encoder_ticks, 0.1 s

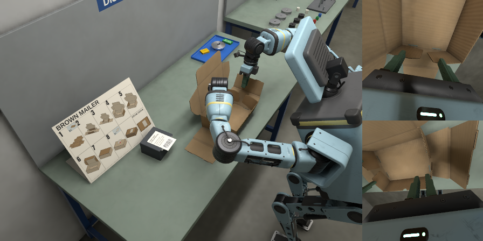R joints 146 23 -95 90 114 -85 64, 525 -53 161, 1 16 -99, 4 -99 -16, 15. L joints 130 37 -84 95 97 -100 -34, 540 189 98, -2 0 -100, -100 4 2, 84. Torso joints 303. Base. Camera 82 1071 1102, 42 -55 -72, -81 -59 -2
3711,2310,963,3068,3345,1079,2774,15,3529,2474,1093,3131,3149,908,1664,84,303,0,0,2048

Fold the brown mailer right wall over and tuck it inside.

3699,2425,979,3127,3367,1085,2729,10,3518,2472,1087,3123,3149,912,1658,85,303,0,0,2048
